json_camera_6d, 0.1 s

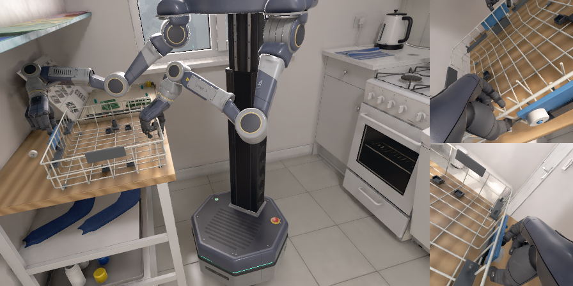R -593 -39 968, 19 91 37, 28 31 -91, 25, tips 15 19 124, 15 75 125, 6 44 72, -10 41 63, -21 40 57. L -216 -32 946, 6 86 50, 94 -21 25, 10, tips 15 -29 125, 15 -64 125, 6 -43 75, -10 -40 66, -21 -39 59. Base. Camera 1328, -6 -86 -50
{"right": {"position": [-0.593, -0.039, 0.968], "rotation": [0.941, -0.276, 0.194, 0.278, 0.309, -0.909], "gripper": 0.025, "thumb": [0.015, 0.019, 0.124], "index": [0.015, 0.075, 0.125], "middle": [0.006, 0.044, 0.072], "ring": [-0.010, 0.041, 0.063], "little": [-0.021, 0.040, 0.057]}, "left": {"position": [-0.216, -0.032, 0.946], "rotation": [-0.325, -0.458, 0.827, 0.944, -0.211, 0.254], "gripper": 0.010, "thumb": [0.015, -0.029, 0.125], "index": [0.015, -0.064, 0.125], "middle": [0.006, -0.043, 0.075], "ring": [-0.010, -0.040, 0.066], "little": [-0.021, -0.039, 0.059]}, "base": [0.000, 0.000, 0.000]}

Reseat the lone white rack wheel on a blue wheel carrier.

{"right": {"position": [-0.593, -0.039, 0.968], "rotation": [0.941, -0.276, 0.194, 0.278, 0.309, -0.909], "gripper": 0.025, "thumb": [0.016, 0.019, 0.124], "index": [0.015, 0.075, 0.125], "middle": [0.006, 0.044, 0.074], "ring": [-0.010, 0.041, 0.065], "little": [-0.022, 0.040, 0.058]}, "left": {"position": [-0.216, -0.032, 0.946], "rotation": [-0.325, -0.458, 0.827, 0.944, -0.211, 0.254], "gripper": 0.009, "thumb": [0.015, -0.029, 0.125], "index": [0.015, -0.064, 0.125], "middle": [0.006, -0.044, 0.075], "ring": [-0.010, -0.041, 0.066], "little": [-0.021, -0.039, 0.059]}, "base": [0.000, 0.000, 0.000]}
